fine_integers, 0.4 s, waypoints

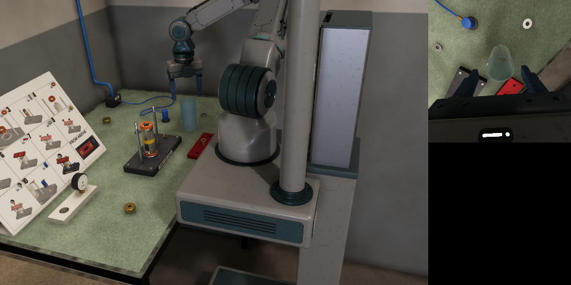R 358 -318 129, 1 0 -100, -79 -61 -1, 78. Base. Camera -162 836 671, 30 -81 -50, -95 -32 -5
35810,-31778,12883,-28141,13764,-160,7777,0,0,0

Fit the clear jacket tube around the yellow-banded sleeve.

35696,-31797,9281,-28130,13772,-154,7777,0,-4,1
